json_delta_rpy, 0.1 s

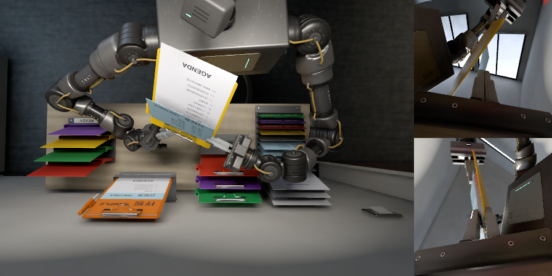R 326 -184 1191, -9 77 63, -72 39 -57, 12. L 367 -54 1269, -49 -87 7, 85 -46 26, 0. Base. Camera 391 -56 2106, -4 -1 -100, 6 100 -1

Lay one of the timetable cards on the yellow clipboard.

{"right": {"grip": 0.00}, "left": {"position": {"x": -1.6, "y": 0.7, "z": -3.2}}}
